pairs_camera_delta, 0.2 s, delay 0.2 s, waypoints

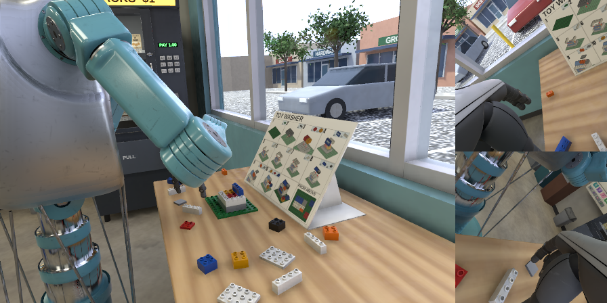R -114 122 861, 14 92 36, -86 -6 50, 54, tips 15 0 124, 15 93 125, 6 44 74. L -225 -89 1032, 7 97 24, -74 21 -65, 96, tips 15 12 123, 21 -106 124, 4 -106 125. Base. Camera 385, -7 -97 -24

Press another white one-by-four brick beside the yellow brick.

R: position x=-1 y=+22 z=+8 rotation rx=-0.2 ry=-1.5 rz=-0.7 grip=-1 index index_x=+0 index_y=+0 index_z=+0 middle middle_x=+0 middle_y=+0 middle_z=+0 | L: position x=+0 y=+0 z=+0 | base forward=+0 left=+0 turn_left=+0.0
